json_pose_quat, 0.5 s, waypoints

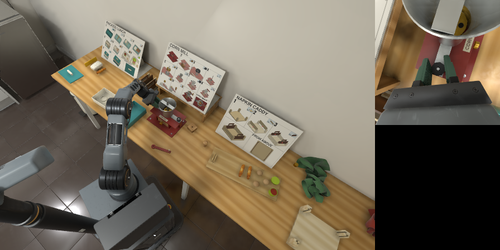R 402 -441 100, -52 -44 -73, -65 76 0, 29. Base. Camera -311 -67 1121, 39 -36 -85, -61 -79 5
{"arm": {"position": [0.402, -0.441, 0.100], "rotation": [0.344, 0.322, -0.873, 0.126], "gripper": 0.029}, "base": [0.000, 0.000, 0.000]}

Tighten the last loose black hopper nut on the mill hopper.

{"arm": {"position": [0.401, -0.441, 0.100], "rotation": [0.361, 0.175, -0.914, 0.067], "gripper": 0.000}}
